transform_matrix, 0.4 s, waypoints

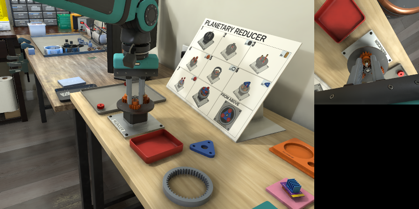R 480 235 93, 0 0 -100, -96 28 0, 19. Camera 255 -378 394, 39 81 -43, 91 -41 5
matrix: -0.284 -0.959 0.001 0.480 -0.959 0.284 -0.001 0.235 0.000 -0.001 -1.000 0.093; gripper: 0.019

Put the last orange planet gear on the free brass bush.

matrix: -0.284 -0.959 0.001 0.480 -0.959 0.284 0.000 0.235 0.000 -0.001 -1.000 0.090; gripper: 0.000
